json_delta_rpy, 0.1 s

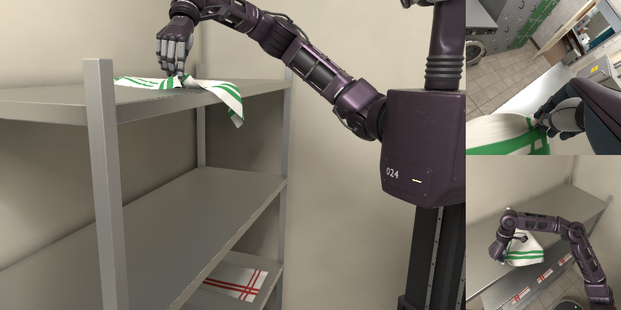R 522 -236 1537, 6 -2 -100, 55 84 2, 0, tips 10 45 102, 16 49 107, 2 38 105, -11 38 103, -23 39 92. Camera 729 528 1552, -38 -89 -23, -92 39 1

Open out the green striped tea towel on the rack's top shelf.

{}
